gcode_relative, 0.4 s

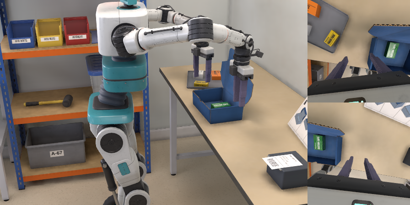R 511 -213 152, 0 0 -100, 17 -99 0, 44. L 434 201 115, 1 0 -100, 43 -90 1, 88. Base. Camera 26 -1814 857, 7 92 -40, 100 -9 -2

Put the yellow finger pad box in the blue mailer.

T2 G91 G1 X6.6 Y84.9 Z-15.2 A-0.2 B-0.1 C21.5 S87.8
